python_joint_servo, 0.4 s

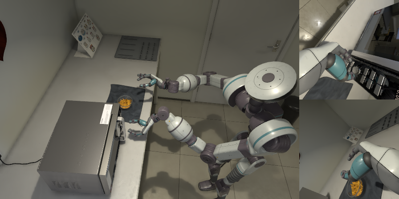R joints 6 56 9 128 -9 -66 149, 646 -535 211, 98 9 -17, 9 -100 0, 89, tips 33 25 153, 30 96 155, 6 172 141. L joints 40 -21 -36 91 -35 -79 172, 772 -230 94, 93 -37 -8, -15 -55 82, 42, tips 21 -27 153, 34 -89 155, 9 -89 155. Torso joints 538. Base. Camera 858 754 1439, -15 -66 -73, -98 20 2
right.servo_j([0.105, 0.981, 0.150, 2.239, -0.158, -1.151, 2.592])
right.gripper.move(0.089)
right.move_thumb(0.033, 0.025, 0.153)
right.move_index(0.030, 0.096, 0.155)
right.move_middle(0.006, 0.172, 0.141)
left.servo_j([0.695, -0.359, -0.626, 1.589, -0.618, -1.376, 3.007])
left.gripper.move(0.042)
left.move_thumb(0.021, -0.027, 0.153)
left.move_index(0.034, -0.089, 0.155)
left.move_middle(0.009, -0.089, 0.155)
torso.move(0.538)
base.move(0.000, 0.000, 0.000)

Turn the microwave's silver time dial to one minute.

right.move_thumb(0.034, 0.025, 0.153)
right.move_index(0.031, 0.097, 0.154)
left.servo_j([0.740, -0.378, -0.595, 1.509, -0.611, -1.340, 3.015])
left.move_middle(0.009, -0.090, 0.155)
